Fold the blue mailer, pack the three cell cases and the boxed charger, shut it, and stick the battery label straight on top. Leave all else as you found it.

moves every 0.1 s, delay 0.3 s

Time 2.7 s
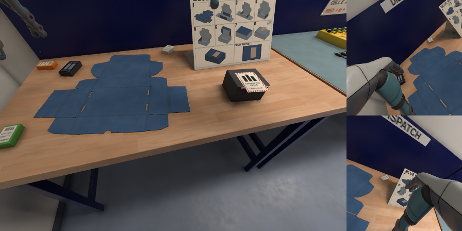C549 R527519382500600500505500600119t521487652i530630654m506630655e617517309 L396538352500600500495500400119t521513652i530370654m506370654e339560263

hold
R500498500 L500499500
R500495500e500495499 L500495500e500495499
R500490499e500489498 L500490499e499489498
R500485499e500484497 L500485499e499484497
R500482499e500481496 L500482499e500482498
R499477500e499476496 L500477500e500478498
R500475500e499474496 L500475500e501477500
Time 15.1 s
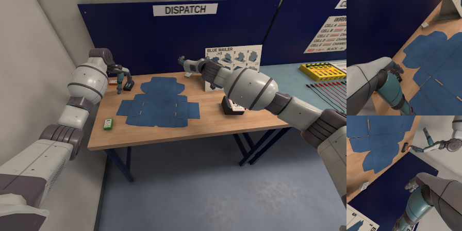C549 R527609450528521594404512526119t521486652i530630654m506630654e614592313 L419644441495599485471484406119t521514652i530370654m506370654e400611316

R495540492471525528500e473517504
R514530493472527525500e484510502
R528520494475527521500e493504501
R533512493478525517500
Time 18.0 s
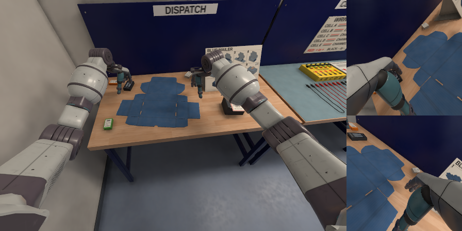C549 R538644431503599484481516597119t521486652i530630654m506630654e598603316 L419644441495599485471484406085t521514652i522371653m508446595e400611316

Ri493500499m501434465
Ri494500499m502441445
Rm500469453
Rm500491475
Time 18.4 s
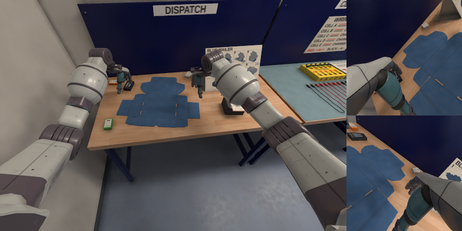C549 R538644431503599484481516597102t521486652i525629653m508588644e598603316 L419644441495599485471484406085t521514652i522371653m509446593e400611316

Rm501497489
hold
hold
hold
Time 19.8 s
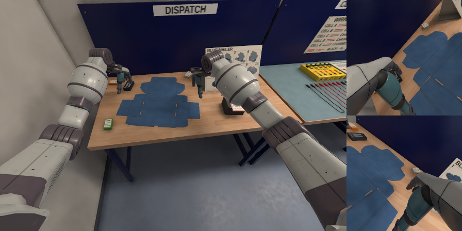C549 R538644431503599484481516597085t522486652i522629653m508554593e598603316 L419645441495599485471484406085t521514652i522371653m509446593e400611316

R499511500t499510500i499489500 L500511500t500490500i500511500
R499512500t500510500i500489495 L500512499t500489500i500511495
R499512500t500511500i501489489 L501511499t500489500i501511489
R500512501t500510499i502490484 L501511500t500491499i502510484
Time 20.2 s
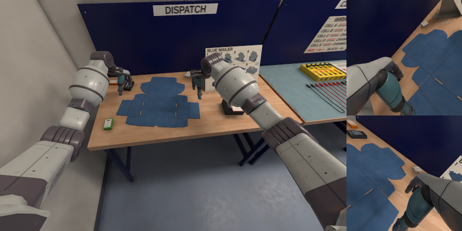C549 R538648432503599484481516597066t522496653i522612655m508554593e597604316 L420649440495599485471484406066t522504653i522388655m509446593e400612315

R500512501t500510493i502491485 L502512500t500490493i502509485
R500513500t501511486i502491491 L502513499t501489486i502509491
R499512500t502511482i501497496 L501513499t502489482i501503497
R499513500t502509486i501497499 L500513499t502491486i501503499
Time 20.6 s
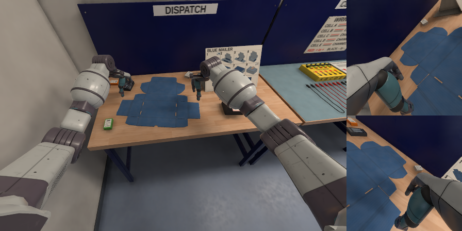C549 R537653432503599484481516597046t522509653i523596644m508554593e596606315 L420653440495599485471484406046t522491653i523404644m509446593e401614314

R499514500t501504492 L501515500t501496493
R500517500t500503497i500498500 L501516500t500497498
R500518500 L500518500i500501500
R500518500t500503500 L499517500t500498499
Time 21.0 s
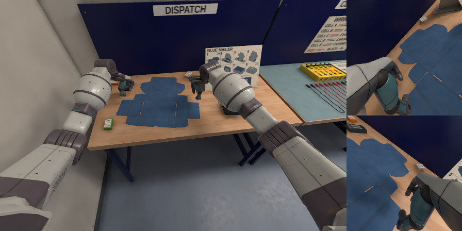C549 R537659432503599484481516597027t524524634i525589635m508554593e595608314 L420659440495599485471484406027t524476634i525412635m509446593e402615313

R500511500t500501500 L500512499t500497499
R500504500t500502500i500497500m500500499 Li500502499m500500499
Ri500500501m501500500 Lt500499500i499500500m500500499
Ri500499500 Lt500499500m500501500
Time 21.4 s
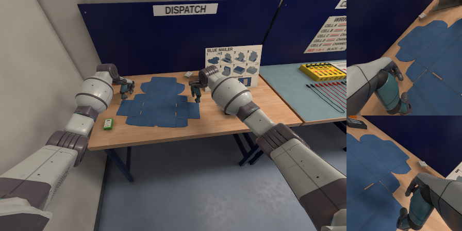C549 R537666432503599484481516597023t524527633i525587635m508554593e593610313 L420667440495599485471484406024t524473633i525413635m509446593e403617312

Ri500502500m500500501 Li500499501m500500501
Ri500501500
R500506499 L500505500
R500516497 L501515499
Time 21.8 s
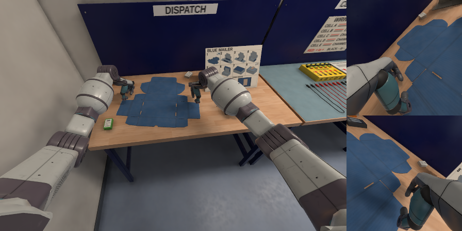C549 R537666432503599484481516597021t524529633i525586635m509554593e593610313 L420667440495599485471484406021t524471633i525413635m509446593e403617312

R500521493 L503520493
R500515489 L506514485
R506505483e516505487 L512503477
R516503473e528506480 L520502469
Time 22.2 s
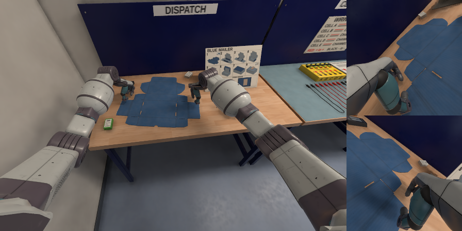C549 R537671431503599484481516597021t524529633i525587635m508554593e593612312 L421671439495599485471484406021t524471633i525413635m509446593e404619311

R526502467 L526502466
R530502466 L529502466
R530502467 L530502466
R529502467 L530502466
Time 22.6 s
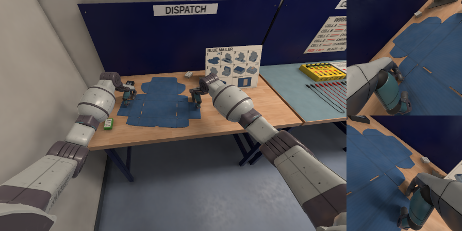C549 R541673423503599485481515597021t524529633i525587635m508554593e603615304 L427673430495599486471485405021t524471633i525413635m509446593e402627301

R526502469 L527502468
R523503473 L523501473i500499501
R516493480499500500500 L517493482498502500500
R506475488501500500500 L510477493499504500500i499498501
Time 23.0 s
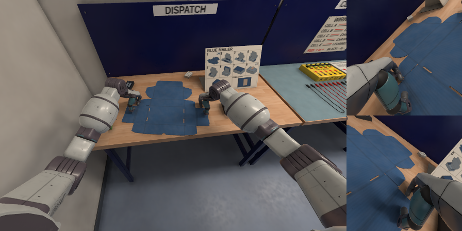C549 R553673410503599486481514597021t524529633i525587635m508554593e616617292 L438673416495599486471485405021t524471633i525413635m509446593e401634291

R489466488505501501500 L507470500500508499500t500504501i499496500
R471475477510501501500 L508476500500512498500
R459493463514501502500e506517471 L511491495500516498500t500503500i500498499
R454499458516502502500e502523466 L513496494500518498500t500505502i499497502
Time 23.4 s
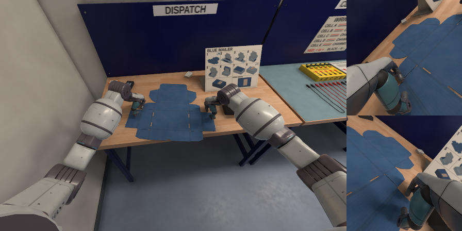C549 R557666402502599488482512598022t524529633i525587635m508554593e623615286 L444667409495599486468485406022t524471633i525412636m509446593e399634289

R454497459517502503500 L515496496501519498500t500503501i500498501
R452498460517501503500 L515497497501519497500t498505506i499495506
R452500460517501503500 L515501495501520497500t499502504i499498503
R452500460517502503500 L514500495501520497500t497505508i498495508
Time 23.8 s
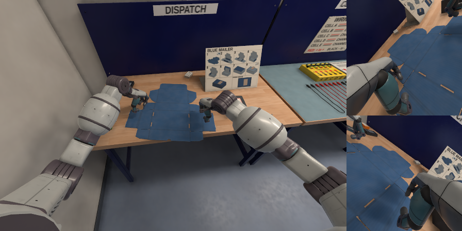C549 R541662389500600508484492598022t524529633i525587635m508554593e624624273 L449663408494599488447487416029t524476634i524408636m509446593e398632292

R453499460517502503500 L514499495501519497500t498502503i499499503
R453501459516502502500e471531462 L515498495501519498500t497504507i498496507
R456508460513501501500 L515499495501519498500t500501503i500499502
R461519460509501501500 L515499495501519498500t500504507i499496507
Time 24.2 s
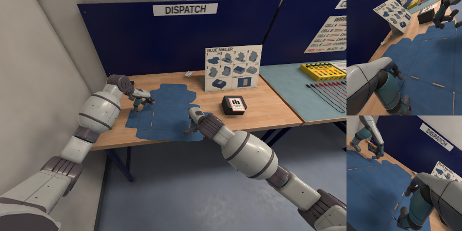C549 R522661374496595531487468594022t524529633i525587635m508554593e616637258 L455662406494600492425491435037t522481641i523402643m509446593e398630294

R472522468 L514501494500519497500t502501502i500499502
R486514483 L515500495501519497500t501503505i500499506
L514497496501519498500t501500502i500499503
L515500495500519498500t497504504i500495504
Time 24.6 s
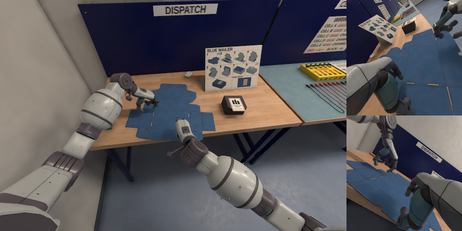C549 R505666359495589546490454588022t524529633i525587635m508554593e605647244 L461662404495600495410494457042t521485648i522398650m509446593e399628298

R500501500 L515501495500519498500t500502502i500498501
L514501495501519498500t500506502i500496501
L512507495501516498500t502503501i500499500
L509517497500512498500t500506500i500495500
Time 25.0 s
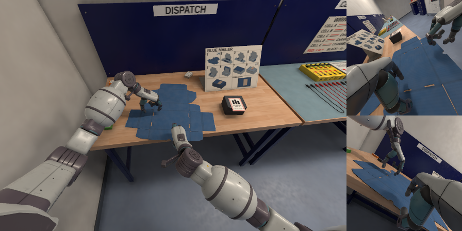C549 R503667356495588546490453588022t524529633i525587635m508554593e604648243 L467662402498600498401497484047t521487652i521395654m509446593e402626302

L505524498500507499500t500507500i500493500
L502525499t500510500i500490500
R500500500 L500519499t500511500i500489500
L499517498t499512500i500493501
